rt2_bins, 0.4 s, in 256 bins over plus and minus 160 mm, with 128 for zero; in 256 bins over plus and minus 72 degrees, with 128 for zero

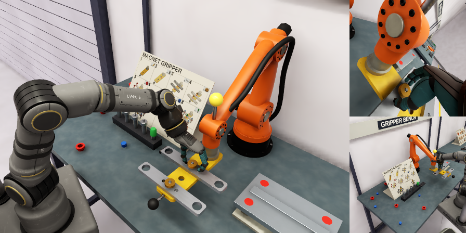R 485 -122 167, 0 0 -100, 42 -91 0, 44, tips 12 11 105, 18 67 105, 3 68 105. Base. Camera 123 -597 782, 42 68 -60, 86 -52 1

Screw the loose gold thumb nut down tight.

0 128 129 126 129 128 198 115 128 128 128 128 128 128 128 128 128 128 128 128
